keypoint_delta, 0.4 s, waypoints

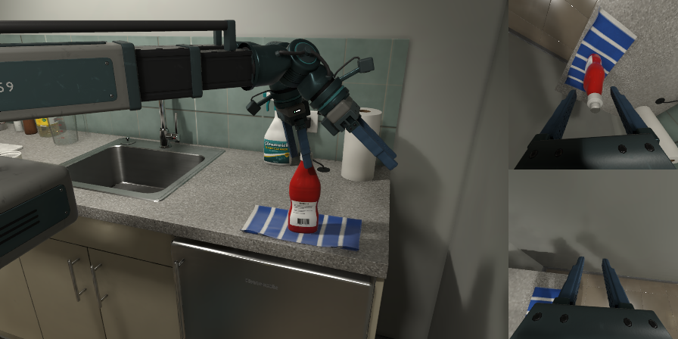R 244 231 618, 71 67 -22, -30 0 -95, 34. L 109 301 813, 24 97 8, -32 0 95, 66. Camera 1415, 0 38 93, 100 0 0

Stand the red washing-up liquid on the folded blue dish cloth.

R501500501500501498500500498 L433500477500500501502500501
